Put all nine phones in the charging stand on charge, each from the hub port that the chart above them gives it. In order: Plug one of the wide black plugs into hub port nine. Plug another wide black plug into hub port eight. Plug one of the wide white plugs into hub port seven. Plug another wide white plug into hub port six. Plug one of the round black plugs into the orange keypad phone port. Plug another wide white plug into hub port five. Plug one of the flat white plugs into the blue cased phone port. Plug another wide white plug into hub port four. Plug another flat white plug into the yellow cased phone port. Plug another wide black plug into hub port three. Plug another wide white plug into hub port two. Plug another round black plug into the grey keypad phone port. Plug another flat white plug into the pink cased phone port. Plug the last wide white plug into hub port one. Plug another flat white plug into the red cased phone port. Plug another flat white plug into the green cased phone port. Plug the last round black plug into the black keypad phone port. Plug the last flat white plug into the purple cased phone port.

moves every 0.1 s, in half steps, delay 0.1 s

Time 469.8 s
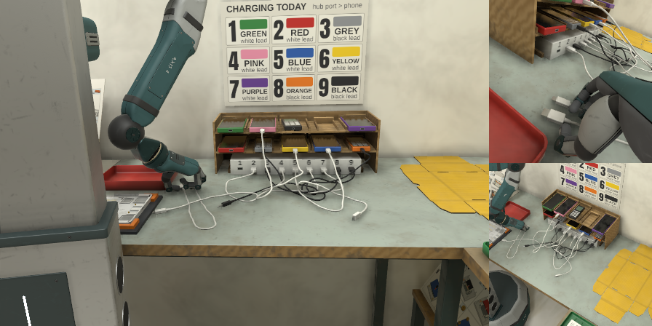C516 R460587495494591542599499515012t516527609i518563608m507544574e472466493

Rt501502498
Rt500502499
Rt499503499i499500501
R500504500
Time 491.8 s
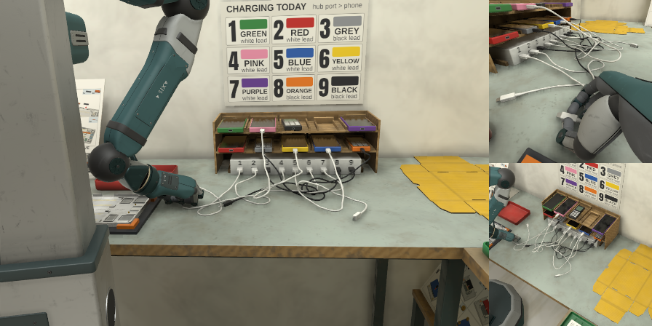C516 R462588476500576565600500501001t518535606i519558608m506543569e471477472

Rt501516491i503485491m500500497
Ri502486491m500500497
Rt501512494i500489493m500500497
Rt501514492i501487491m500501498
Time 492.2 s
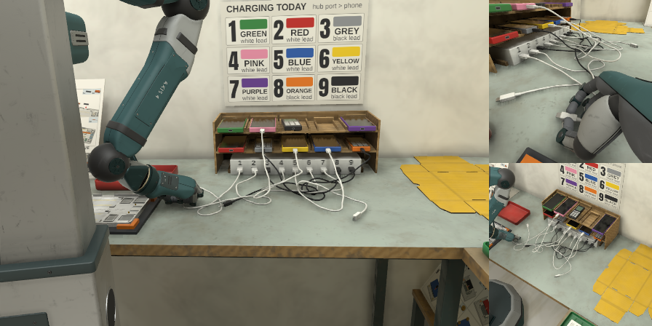C516 R462588475500576565600500501000t518535606i521557608m506544566e471477472

Rt502516491i502485490
Rt501513493i499488492m500501499
R503486503t501510495i500490494m500501499
R506466503500502500500t501511494i500489493
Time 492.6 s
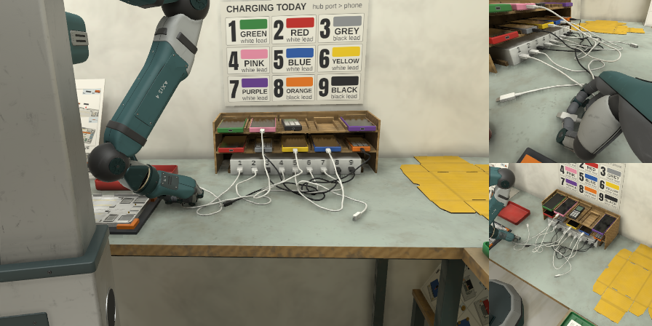C516 R462588476500576565600500501001t518535606i520557608m506545563e471477472

R514452505t501508495i497491494
R521448506500504500500i501491495
R531448510500504500500
R542448517500504500500
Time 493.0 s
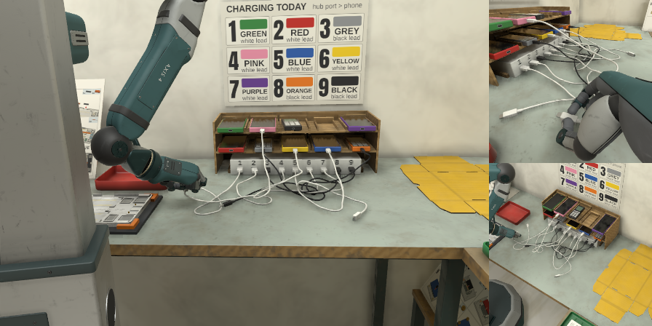C516 R465579476500576565600500499002t518535606i518557608m506545562e473467472

R554452521500506500500
R567462525500508500500
R574476526500506500500
R576490527499506499500
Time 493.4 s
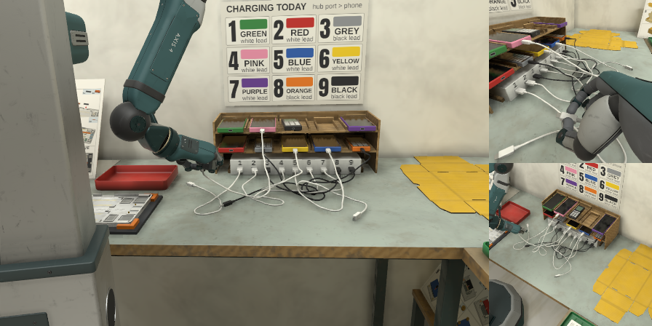C516 R476569481503576565600500495002t518535606i520557608m506545562e476451469

R567496525499504499500t501509496
R551500518499504501500t502512494i501489493
R531500510t502513494i501488493
Rt501509496i500492495
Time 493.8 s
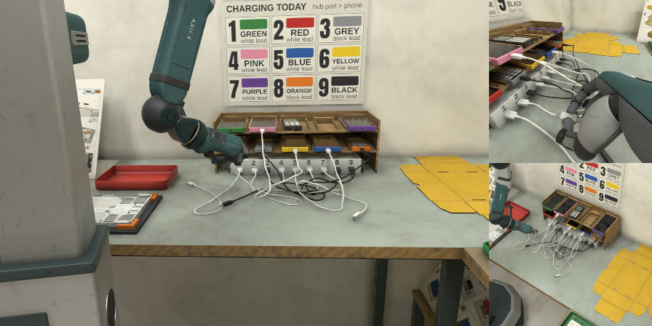C516 R490568486506577564600500491002t518535606i520557608m506545562e477444465

hold
hold
hold
hold
B506500500
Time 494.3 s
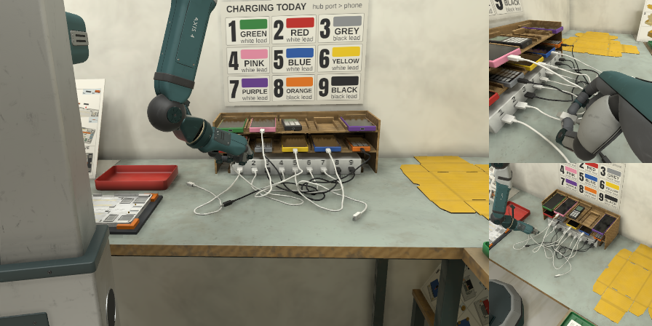C516 R492568486506577564600500491002t519535606i518557608m506545562e477444465

B520500500
B536500500
B545500500
B547500500
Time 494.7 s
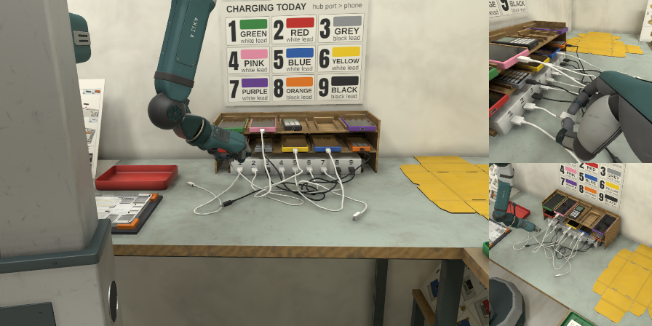C516 R491568494506576564600500491002t518535606i518557608m506545562e476444473

B540500500
R501498496 B525500500
hold
hold
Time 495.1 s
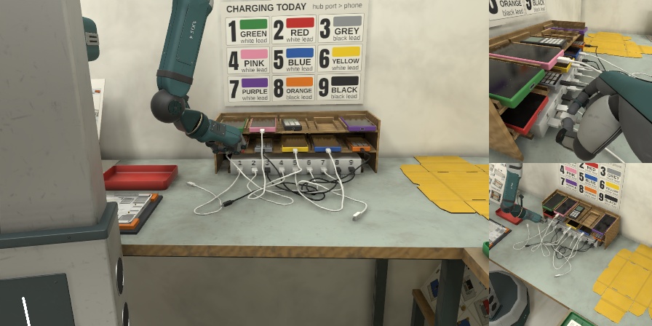C516 R488568511506577564600500491002t518535606i518557608m506545562e474444489

hold
hold
hold
hold
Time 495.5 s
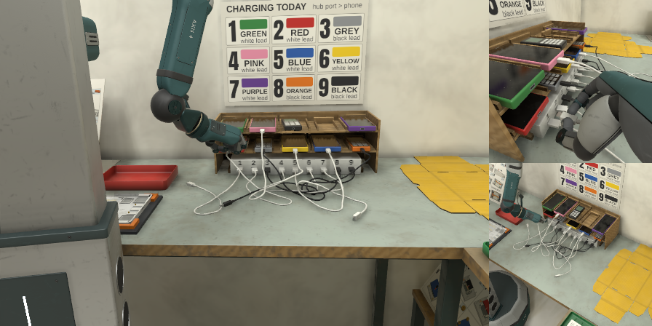C516 R488568511506577564600500490002t518535606i518557608m506545562e474444489

hold
R502510513500498500500
R504518525500496500500
R503514520
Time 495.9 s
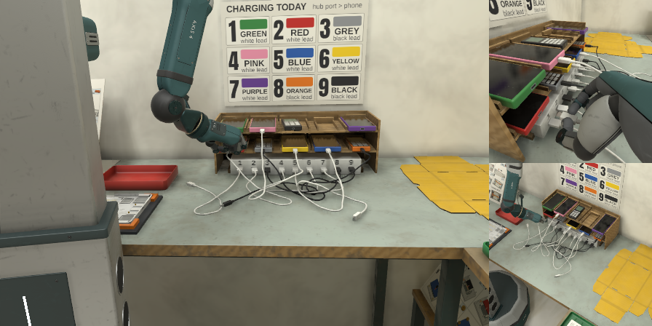C516 R489569512505577564600500491002t518535606i518557608m506545562e473445490

hold
hold
hold
R512510490494502503500
